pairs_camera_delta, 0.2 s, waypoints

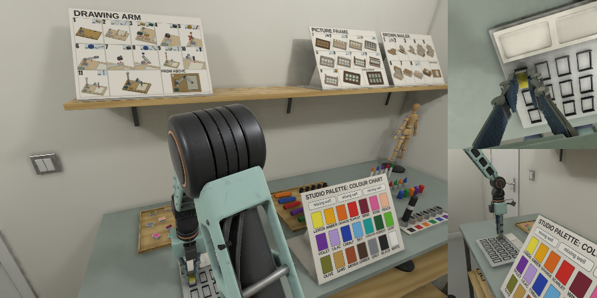R -106 407 641, -1 92 40, 95 -12 30, 18. Base. Camera 667, 0 -92 -39

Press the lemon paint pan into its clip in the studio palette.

position x=+1 y=+1 z=+1 rotation rx=-0.5 ry=-0.5 rz=-0.2 grip=-10
